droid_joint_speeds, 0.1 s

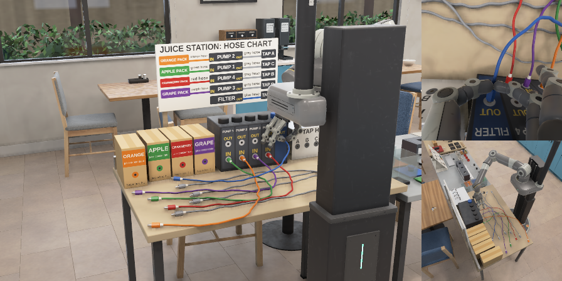R joints 64 85 64 106 -107 69 -76, 556 -101 924, 2 10 -99, -11 99 10, 0, tips 0 -10 159, 30 94 176, 0 14 161, -30 95 177. Torso joints 977. Base. Camera -1181 764 1508, 92 -28 -29, -30 -96 -2

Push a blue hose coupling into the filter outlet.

[0.02, -0.01, -0.01, 0.04, -0.01, -0.01, 0.02, 1.00, 0.000, -0.082, 0.044, 0.000, 0.070, -0.040, 0.000, 0.078, 0.060, 0.000, 0.080, -0.030, 0.000, 0.000, 0.000, 0.00]
